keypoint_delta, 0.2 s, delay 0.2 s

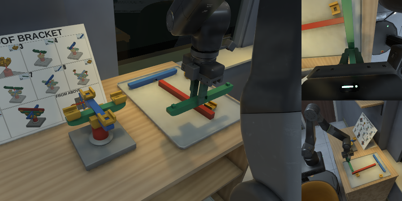R 140 360 531, 1 100 0, 55 0 -84, 19. Base. Camera 488, 1 57 82, 100 -2 0

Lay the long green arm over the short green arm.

R417453482504500490493500507 B500500500
